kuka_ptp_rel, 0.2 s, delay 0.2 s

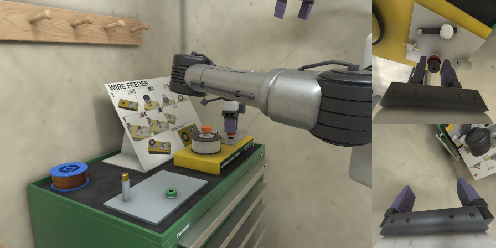R joints 135 20 -99 72 -68 97 -129, 554 -99 484, 34 -1 -94, 0 100 -1, 94. L joints 96 21 -101 78 97 -83 -76, 607 93 91, 0 0 -100, 75 -66 0, 34. Torso joints 374. Base. Camera -273 628 351, 90 -36 -23, -38 -93 -1

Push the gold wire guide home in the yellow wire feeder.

R: PTP_REL {A1 0.01, A2 0.04, A3 0.01, A4 0.15, A5 0.04, A6 -0.01, A7 0.11}
L: PTP_REL {A1 1.18, A2 8.20, A3 2.03, A4 9.53, A5 -3.85, A6 5.17, A7 -1.37}
